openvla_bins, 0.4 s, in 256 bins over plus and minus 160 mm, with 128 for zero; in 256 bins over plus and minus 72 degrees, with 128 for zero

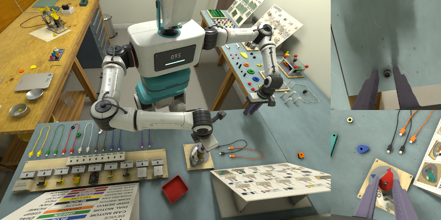R 182 156 686, 27 47 84, 39 75 -54, 27. L 521 17 933, -2 59 81, -99 7 -7, 30. Base. Camera 782, 2 -59 -81

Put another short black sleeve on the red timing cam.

127 141 145 128 128 128 1 126 130 140 128 128 128 59 128 128 128
